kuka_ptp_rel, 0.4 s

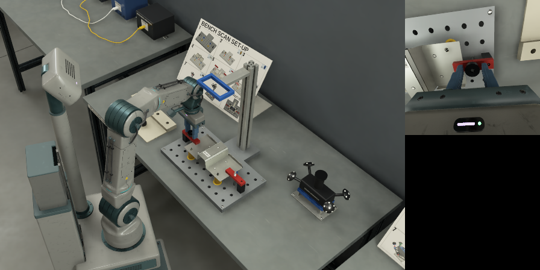R joints -31 5 5 107 -1 67 -164, 392 240 93, 0 0 -100, -35 94 0, 38. Torso joints 271. Base. Camera 4 -1141 1504, 21 68 -70, 96 -28 2

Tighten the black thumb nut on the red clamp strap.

GRIP(1.1)
